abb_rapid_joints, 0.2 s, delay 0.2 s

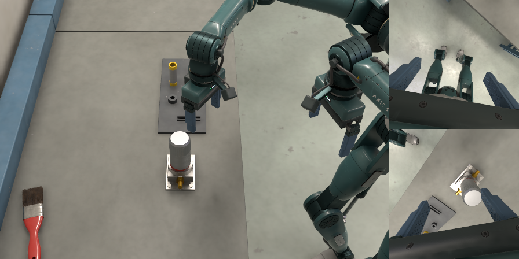R joints 106 29 -101 71 -75 92 100, 558 -178 227, -1 1 -100, 86 51 0, 90. L joints 118 25 -88 103 118 -97 81, 368 49 323, 0 0 -100, 0 -100 0, 110. Torso joints 432. Camera 923 644 1191, -25 -61 -75, -92 38 0
T_ROB_R: MoveAbsJ [106.1,28.9,-101.0,71.1,-75.1,91.8,100.2], vmax, fine, tool0;
T_ROB_R: g_MoveTo 89.8;
T_ROB_L: MoveAbsJ [117.9,24.5,-87.5,103.5,118.1,-97.2,81.4], vmax, fine, tool0;
T_ROB_L: g_MoveTo 110.0;
Set_torso [432.1];

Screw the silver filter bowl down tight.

Stop;
